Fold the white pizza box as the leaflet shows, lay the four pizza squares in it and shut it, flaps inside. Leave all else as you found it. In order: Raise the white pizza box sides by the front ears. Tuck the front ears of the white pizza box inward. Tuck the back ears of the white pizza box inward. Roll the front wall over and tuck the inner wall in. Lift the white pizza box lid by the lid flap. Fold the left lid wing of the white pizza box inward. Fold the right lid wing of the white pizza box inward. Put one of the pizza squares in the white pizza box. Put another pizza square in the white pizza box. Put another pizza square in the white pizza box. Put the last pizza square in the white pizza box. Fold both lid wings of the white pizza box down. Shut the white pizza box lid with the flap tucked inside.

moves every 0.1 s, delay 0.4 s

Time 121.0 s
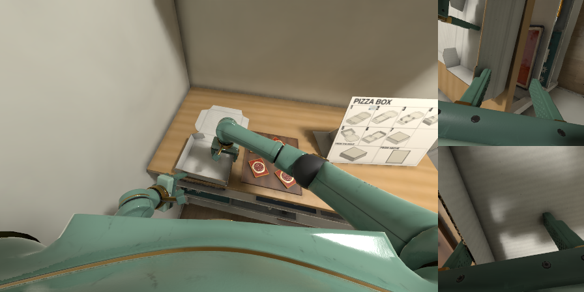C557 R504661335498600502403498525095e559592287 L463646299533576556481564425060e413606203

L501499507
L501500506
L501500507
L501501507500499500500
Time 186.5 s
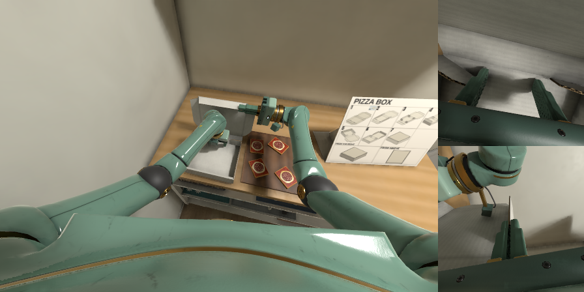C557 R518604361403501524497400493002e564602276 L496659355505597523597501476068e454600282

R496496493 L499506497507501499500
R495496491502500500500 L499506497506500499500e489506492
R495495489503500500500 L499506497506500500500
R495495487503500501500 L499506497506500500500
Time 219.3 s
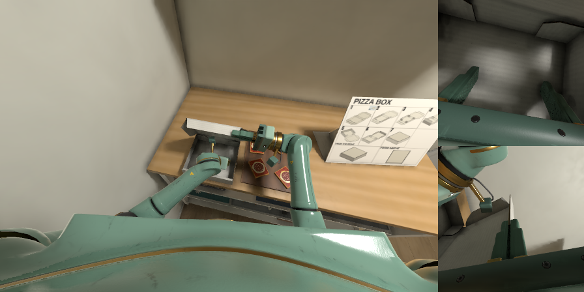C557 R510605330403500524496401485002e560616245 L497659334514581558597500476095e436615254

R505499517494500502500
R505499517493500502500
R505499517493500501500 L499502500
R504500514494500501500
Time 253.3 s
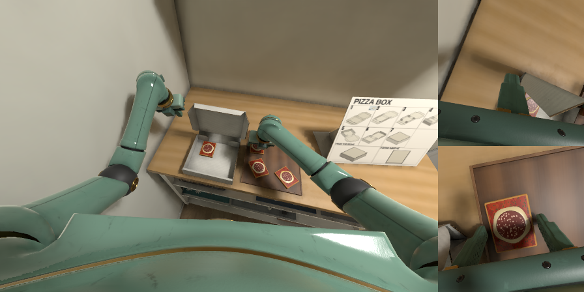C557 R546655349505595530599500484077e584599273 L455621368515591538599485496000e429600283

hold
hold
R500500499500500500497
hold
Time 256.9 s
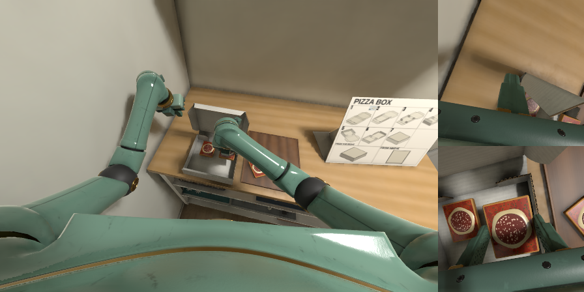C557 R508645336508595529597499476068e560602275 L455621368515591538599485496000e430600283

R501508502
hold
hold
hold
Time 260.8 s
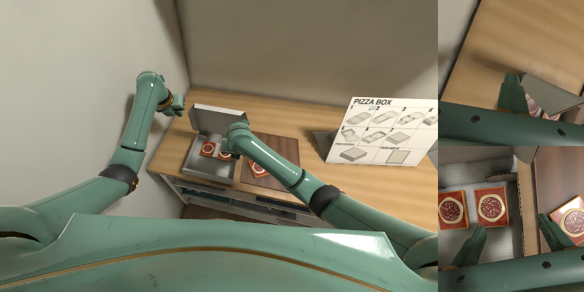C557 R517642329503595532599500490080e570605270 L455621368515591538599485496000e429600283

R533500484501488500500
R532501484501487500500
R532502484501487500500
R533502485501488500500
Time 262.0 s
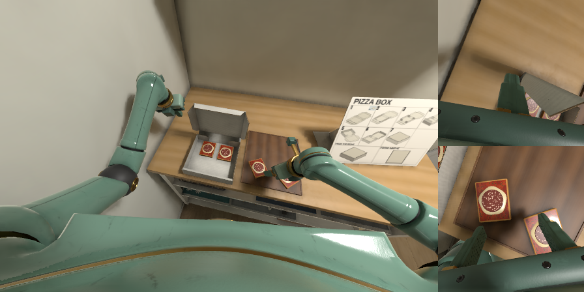C557 R558643310485593534592500540081e618588245 L455621368515591538599485496000e429600283

R518509494500498500500
R513507496
hold
hold
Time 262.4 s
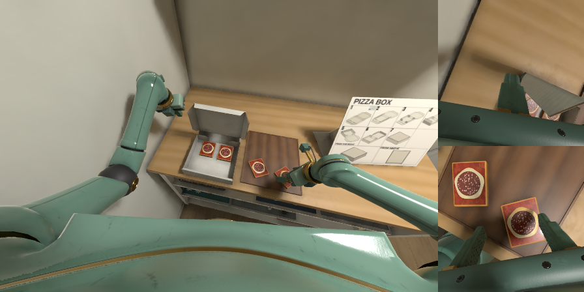C557 R570647307483593533589500546081e626578238 L455621368515591538599485496000e429600283

R500499500
hold
R500500500
R500502501
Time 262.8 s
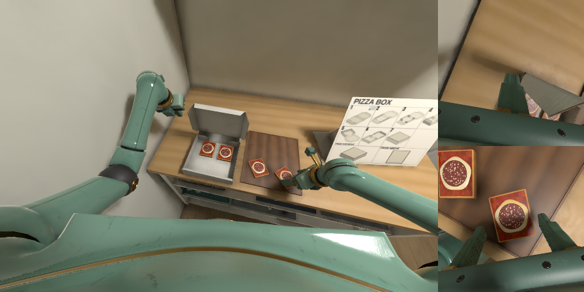C557 R574650306482593533588500548081e628575236 L455621368515591538599485496000e429600283

R499504502
R498505502
R498506501
R499506501
R499505501
R499505502
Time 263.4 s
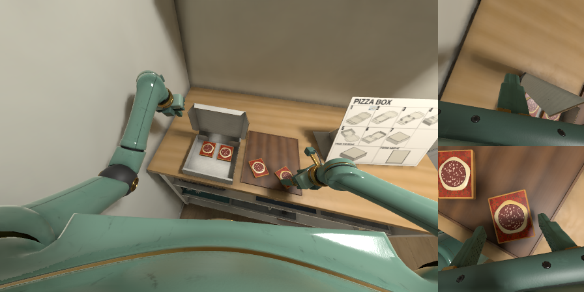C557 R574651306482593533588500548081e628576236 L455621368515591538599485496000e429600283

R499505502
R499505502
R499505501
R499506502
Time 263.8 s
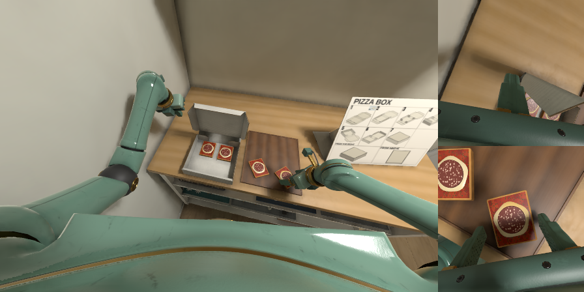C557 R574653307482593533588500547081e627578237 L455621368515591538599485496000e429600283

R499505502
R499505502
R499505502
R499503501
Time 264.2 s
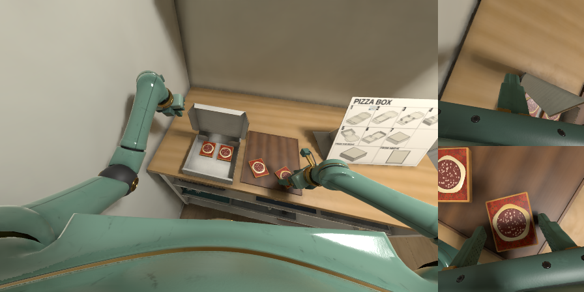C557 R573656308482593533588500548081e626580237 L455621368515591538599485496000e429600283

hold
hold
R500500499500500500497
hold
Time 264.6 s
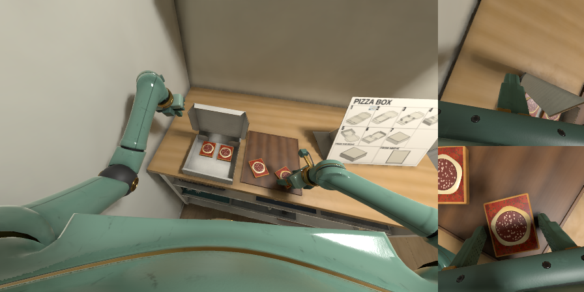C557 R573658309482593533588500548081e624582238 L455621368515591538599485496000e429600283

hold
R500499500500500500497
hold
R500499500500500500497
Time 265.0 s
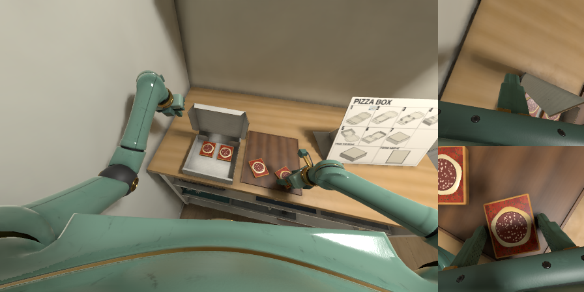C557 R573658309482593533588500548078e624582238 L455621368515591538599485496000e429600283

hold
R500500500500500500497
hold
R499500500500500500497
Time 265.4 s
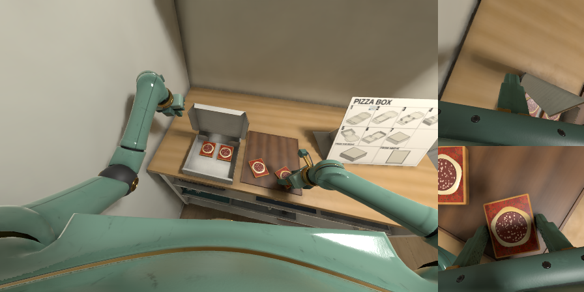C557 R573658309482593533588500548072e624582238 L455621368515591538599485496000e429600283

hold
hold
hold
hold
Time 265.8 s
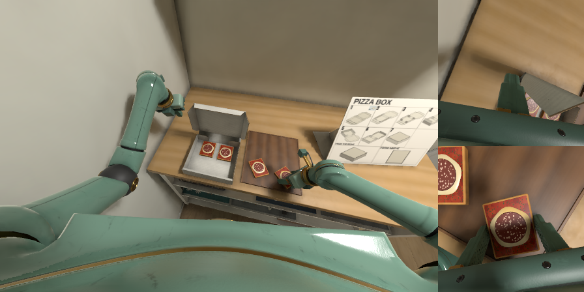C557 R573658309482593532588500548068e624582238 L455621368515591538599485496000e429600283

R500493499
R500487499
R500482500
R497480500
R488480501500502500500
R478482502500506500500
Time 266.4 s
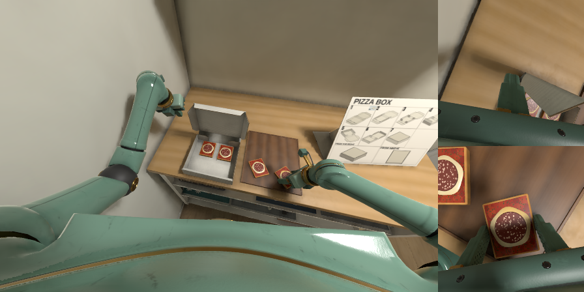C557 R573657309482593533588500547068e624581238 L455621368515591538599485496000e429600283

R468485503500509500500
R463488504500510500500
R463491505500511500500
R465492505500511500500
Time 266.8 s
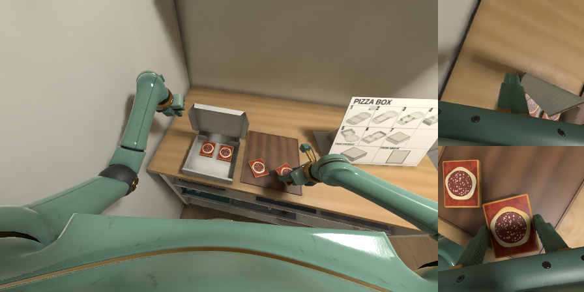C557 R570649309483593533589500546068e626579238 L455621368515591538599485496000e429600283

R466492505501511500500
R466493505500512500500
R465494505500513500500
R464495506500512500500
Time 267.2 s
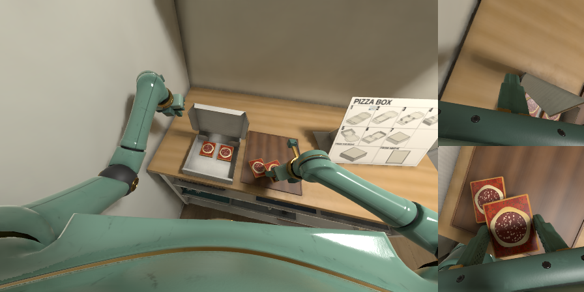C557 R555644311488593535595500532068e618589244 L455621368515591538599485496000e429600283

R465496506500512500500
R467496506500511500500
R466497506500510500500
R466498507501509500500
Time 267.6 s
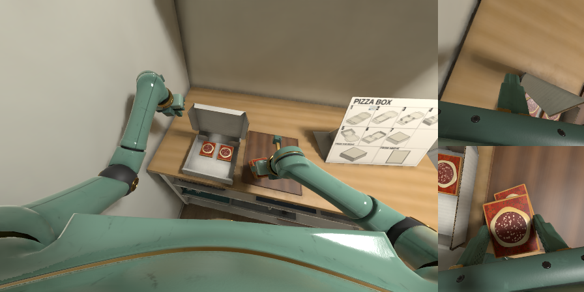C557 R541642313495593537599500515068e604600250 L455621368515591538599485496000e429600283

R466499507501509500500e460508512
R466499507500509500500
R466499507500509500500
R466499507500508500500
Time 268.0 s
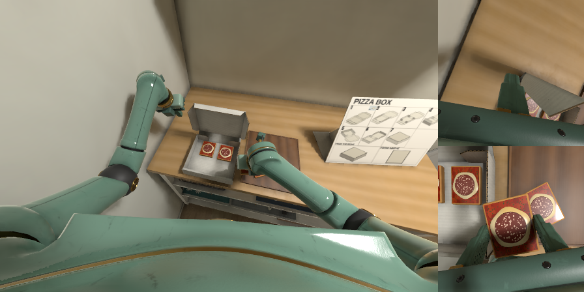C557 R526641316500593537600500499068e586607256 L455621368515591538599485496000e429600283

R467500507500507501500
R467500507501507501500e467496510
R467501507501505500500
R465501507500503500500
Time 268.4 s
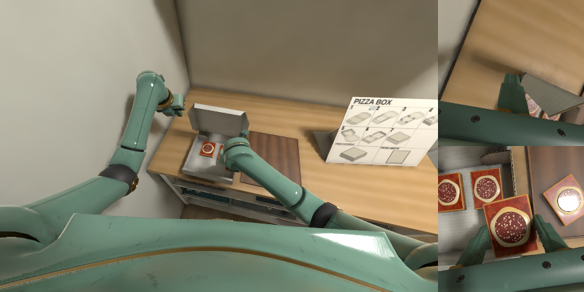C557 R512641319506593537599500486068e569610260 L455621368515591538599485496000e429600283

R463503507
R462505508
R465510508e476486515
R470514507501500501500e483484518
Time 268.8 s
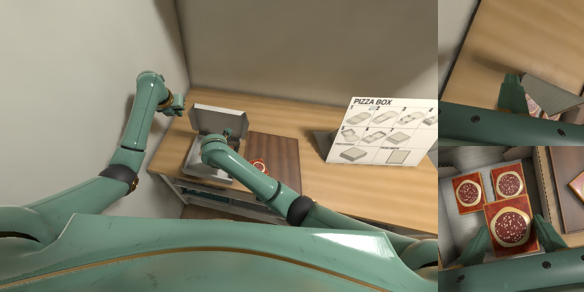C557 R499641322509593536597499477068e554609264 L455621368515591538599485496000e429600283

R480518503e493487516
R490519499
R497518496
R499514495
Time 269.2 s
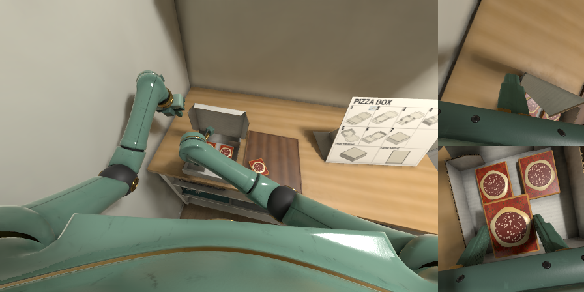C557 R484644326509593536597499476068e541604269 L455621368515591538599485496000e430600283

R500508497
hold
hold
R501500499
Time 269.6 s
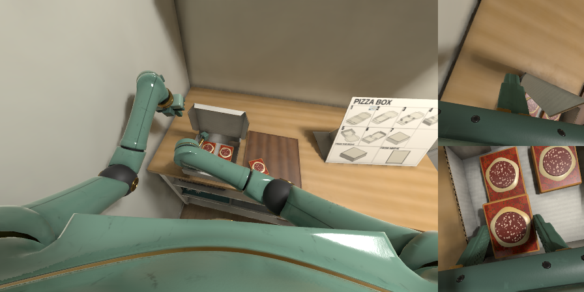C557 R479652325509593536597500476068e539601273 L455621368515591538599485496000e429600283

hold
R500502499
R500504500
R501506500
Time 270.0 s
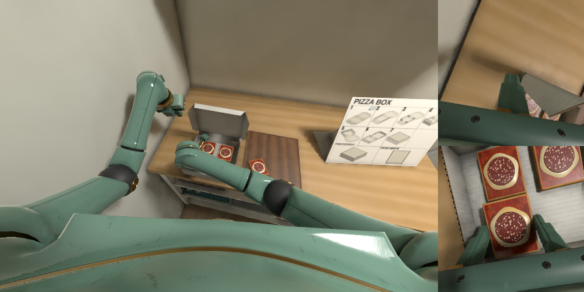C557 R479653325508593536597500476068e539601272 L455621368515591538599485496000e429600283

R501506499
R501506499
R500505499
R500505499
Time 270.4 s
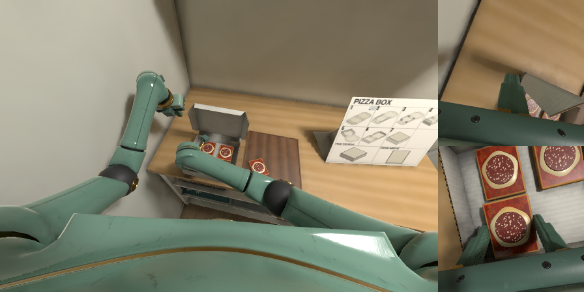C557 R479655325508593536597500476068e539601272 L455621368515591538599485496000e429600283

R500505499
R500504500
R500502500
R500501500
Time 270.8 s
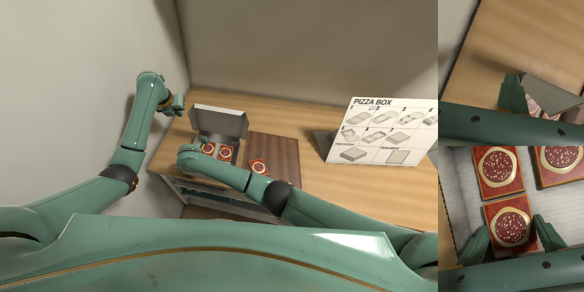C557 R480657325508593536597500476068e539601272 L455621368515591538599485496000e429600283

R500502499
R500502499
R500502500
R500499500
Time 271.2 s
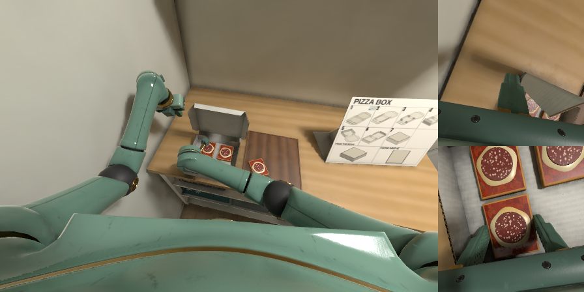C557 R480659325508593536597500476068e539601272 L455621368515591538599485496000e429600283

hold
hold
hold
hold
hold
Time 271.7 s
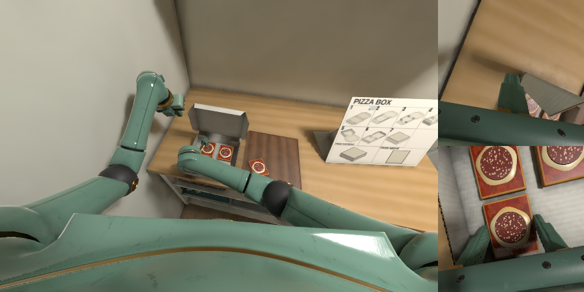C557 R479659325508593536597500476068e539601272 L455621368515591538599485496000e429600283

R500500499500500500508
hold
hold
hold
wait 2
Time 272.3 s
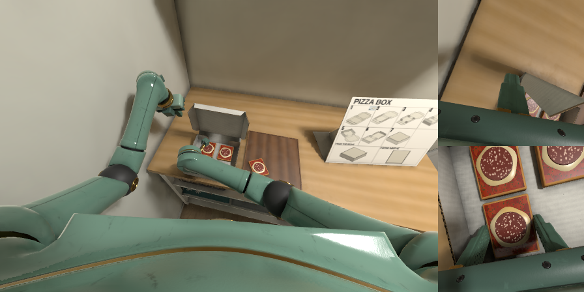C557 R479659325508593536597500476076e539601272 L455621368515591538599485496000e429600283

R501494500
R501488500
R500481500
R502477499500500500504
R510473499500498500500
R521472500499496499500
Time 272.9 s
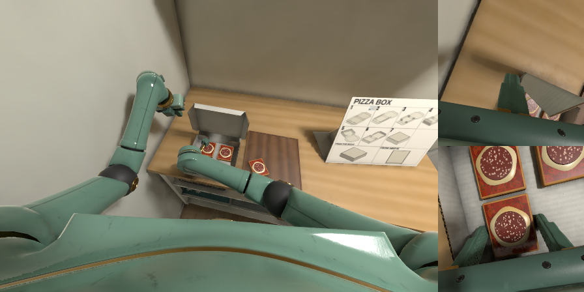C557 R480659324508593536597500476076e539602272 L455621368515591538599485496000e429600283

R529479499499494499500e527507499
R532487498499493500500
R535493496499491500500
R536494495498491499500
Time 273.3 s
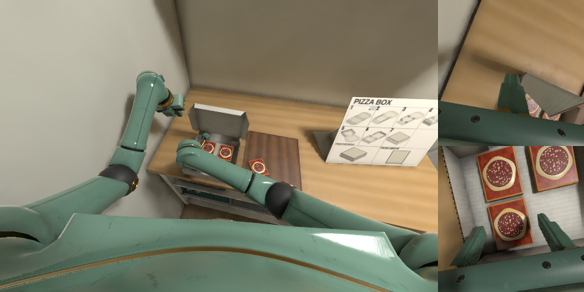C557 R481650324508593536597501477080e541603271 L455621368515591538599485496000e430600283

R538496495498491499504
R539496496498490499500e542499496
R539498495499490499497
R539499494499491500500
